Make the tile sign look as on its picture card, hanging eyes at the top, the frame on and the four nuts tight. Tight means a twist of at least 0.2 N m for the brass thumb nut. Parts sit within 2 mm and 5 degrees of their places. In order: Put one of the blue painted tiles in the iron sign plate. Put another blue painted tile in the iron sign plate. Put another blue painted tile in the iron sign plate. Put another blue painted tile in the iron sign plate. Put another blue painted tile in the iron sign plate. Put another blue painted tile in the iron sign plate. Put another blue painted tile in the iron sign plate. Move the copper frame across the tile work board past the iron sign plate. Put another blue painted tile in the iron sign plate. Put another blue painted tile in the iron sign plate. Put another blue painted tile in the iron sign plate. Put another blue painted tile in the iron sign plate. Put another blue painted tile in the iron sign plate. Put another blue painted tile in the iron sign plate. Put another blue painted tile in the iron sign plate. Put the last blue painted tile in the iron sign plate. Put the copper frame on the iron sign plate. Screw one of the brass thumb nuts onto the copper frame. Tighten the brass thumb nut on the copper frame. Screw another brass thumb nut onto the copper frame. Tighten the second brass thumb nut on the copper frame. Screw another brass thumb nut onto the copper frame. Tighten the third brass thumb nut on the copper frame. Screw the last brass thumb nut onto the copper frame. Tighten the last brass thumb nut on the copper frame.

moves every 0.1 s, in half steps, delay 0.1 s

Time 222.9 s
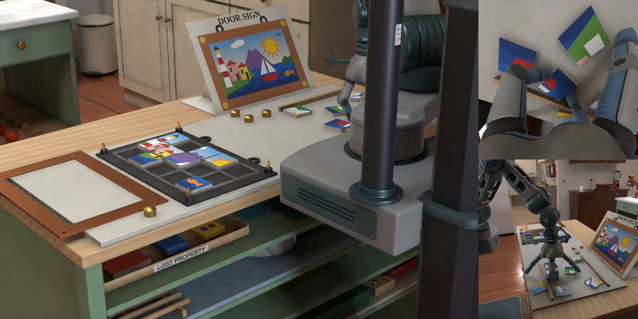C522 R574663723500600500592500539050t500466657i617500644m500535657r382500643e580544675

R503480499i493500505m500492498r507500505
R500476500t500505499i493500505m500493498r507500504
R500486500i493500504m500492498r507500504
R500496500i493500504r506500504
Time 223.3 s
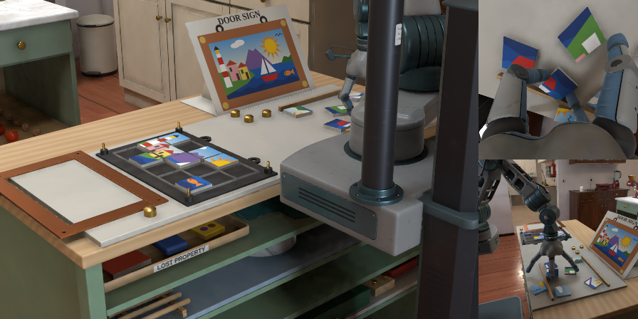C522 R574659723500600500592500539050t500466657i609500650m500536657r390500648e581542673

Ri492500504
Rr503500502
R498496499i495500503r505500503
R492480494500496500500
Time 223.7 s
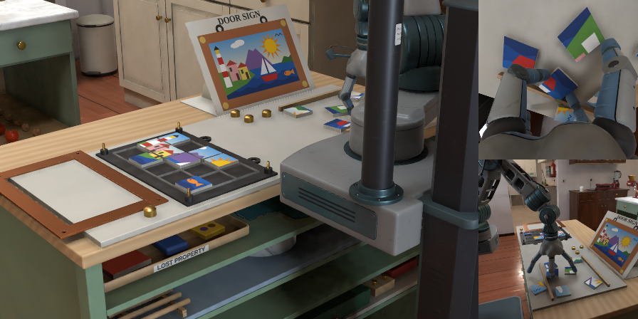C522 R574659723500600500592500539050t500466657i601500654m500536657r395500652e581542673

R481464488500492500500i497500502r505500503
R461460475501484503500r505500503
R441468465501474503500
R421482450502466501500
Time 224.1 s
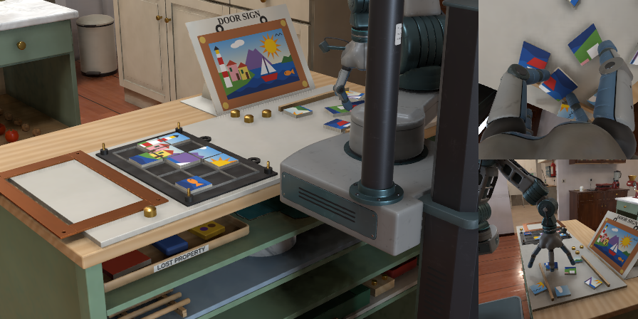C522 R569652719499600501588500547050t500466657i598500656m500536657r401500655e580539668

R406492440502460501500
R394498432502454501500e465488464
R390498426504450502500
R388498426504450502500
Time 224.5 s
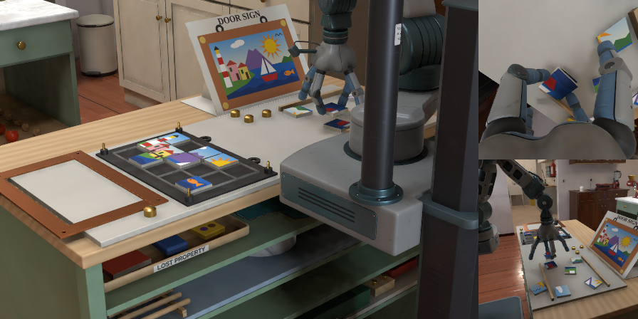C522 R548651707498600503570499571050t500466657i597500656m500536657r403500656e573535660

R387498427504450502500
R387500427502450501500
R388500426504450502500
R385502427504452502500
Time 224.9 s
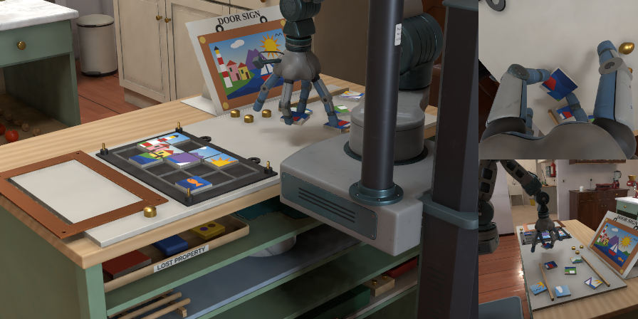C522 R525651691496600505540497592050t500466657i597500656m500536657r403500656e563533654

R385502427504452500500
R385500427504450500500
R387500427504450500500
R387500427504452500500
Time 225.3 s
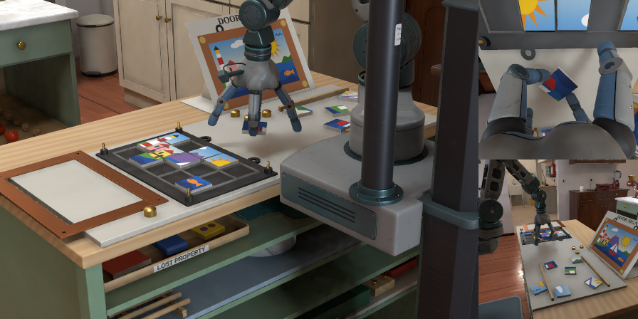C522 R501651676495600507505493600050t500466657i597500656m500536657r403500656e550533650

R387502427506450500500
R389500428506450500500e430518475
R391498429507452499500
R395498430507454499500
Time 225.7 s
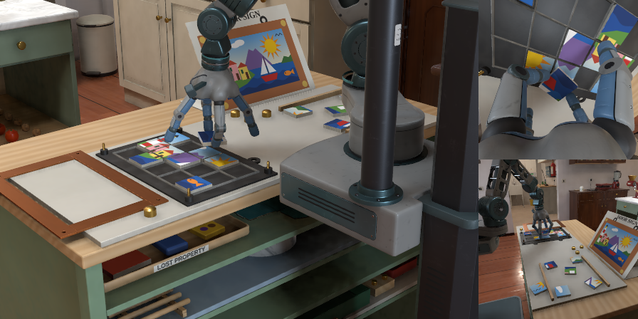C522 R477651661493599509470489595050t500466657i597500656m500536657r403500656e534535645

R398500432506456500500
R415500443504462500500
R436500456504470500500
R456512471503480499500
